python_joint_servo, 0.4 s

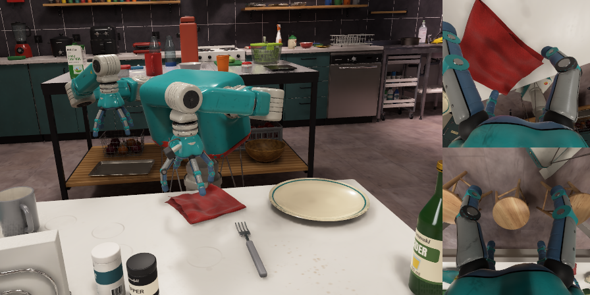R joints 105 22 -49 85 91 -115 -4, 447 9 102, 0 0 -100, 0 100 0, 126, tips 0 -73 123, 72 0 123, 0 72 123, -72 0 123. L joints 90 76 -61 71 -85 101 -10, 565 465 57, 0 -1 -100, 90 -44 0, 104, tips 0 58 123, 96 0 108, 0 -60 124, -95 0 110. Torso joints 184. Camera 1182 1079 426, -74 -60 -31, -62 78 -3
right.servo_j([1.824, 0.380, -0.853, 1.490, 1.588, -2.004, -0.069])
right.gripper.move(0.126)
right.move_thumb(0.000, -0.073, 0.123)
right.move_index(0.072, 0.000, 0.123)
right.move_middle(0.000, 0.072, 0.123)
right.move_ring(-0.072, 0.000, 0.123)
left.servo_j([1.577, 1.332, -1.071, 1.232, -1.482, 1.770, -0.182])
left.gripper.move(0.104)
left.move_thumb(0.000, 0.058, 0.123)
left.move_index(0.096, 0.000, 0.108)
left.move_middle(0.000, -0.060, 0.124)
left.move_ring(-0.095, 0.000, 0.110)
torso.move(0.184)

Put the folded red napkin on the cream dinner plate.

left.servo_j([1.533, 1.406, -1.057, 1.217, -1.474, 1.765, -0.533])
left.gripper.move(0.081)
left.move_thumb(0.000, 0.049, 0.123)
left.move_index(0.097, 0.000, 0.109)
left.move_middle(0.000, -0.044, 0.124)
left.move_ring(-0.096, 0.000, 0.109)
